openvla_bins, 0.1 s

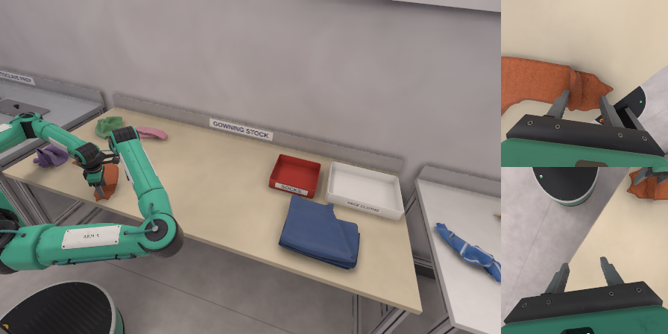R -428 67 1000, -7 78 63, -41 -60 69, 61. L -676 100 1206, -8 74 66, 26 66 -71, 59. Base. Camera 901, 7 -78 -62

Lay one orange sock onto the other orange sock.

128 128 128 128 128 128 141 128 129 129 128 128 128 137 128 128 128
